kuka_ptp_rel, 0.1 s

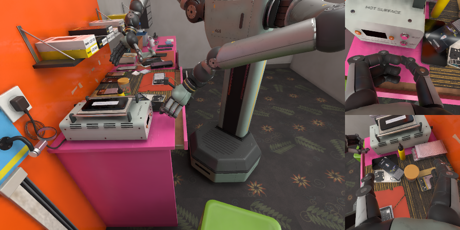R joints -1 127 -24 128 2 12 -164, 517 -327 183, 59 47 -66, 57 -82 -7, 126, tips 0 -75 145, 23 74 147, 0 74 147, -23 74 147. L joints 93 34 -112 116 -29 -32 -156, 569 -14 42, 54 -48 -69, -66 -75 0, 0, tips 0 0 145, 23 -11 108, 0 -11 108, -23 -11 108. Torso joints 604. Camera 931 456 452, -53 -60 -59, -72 69 -6

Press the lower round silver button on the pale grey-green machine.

L: PTP_REL {A1 -0.13, A2 0.01, A3 -0.07, A4 -0.11, A5 0.19, A6 -0.01, A7 -0.20}
